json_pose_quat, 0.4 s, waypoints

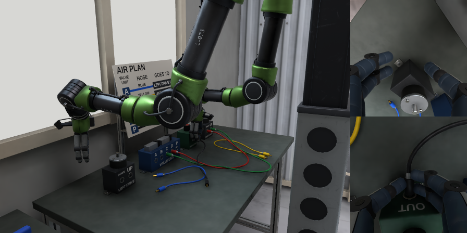R 449 -356 54, -3 9 -100, -2 100 9, 6, tips 0 -12 144, 12 11 146, -12 13 147. L 597 221 145, 1 0 -100, 64 -77 1, 45, tips 0 32 146, 12 -30 147, -12 -30 147. Base. Camera -152 847 516, 50 -83 -25, -86 -51 -2
{"right": {"position": [0.449, -0.356, 0.054], "rotation": [0.012, 0.012, -0.999, -0.047], "gripper": 0.006, "thumb": [0.000, -0.012, 0.144], "index": [0.012, 0.011, 0.146], "middle": [-0.012, 0.013, 0.147]}, "left": {"position": [0.597, 0.221, 0.145], "rotation": [0.002, 0.941, 0.338, 0.006], "gripper": 0.045, "thumb": [0.000, 0.032, 0.146], "index": [0.012, -0.030, 0.147], "middle": [-0.012, -0.030, 0.147]}, "base": [0.000, 0.000, 0.000]}

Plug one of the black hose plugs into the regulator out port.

{"right": {"position": [0.473, -0.358, 0.059], "rotation": [0.000, 0.013, -0.999, -0.049], "gripper": 0.000, "thumb": [0.000, 0.011, 0.131], "index": [0.012, -0.008, 0.137], "middle": [-0.012, -0.007, 0.137]}, "left": {"gripper": 0.044, "thumb": [0.000, 0.031, 0.146], "index": [0.012, -0.030, 0.146], "middle": [-0.012, -0.030, 0.146]}}
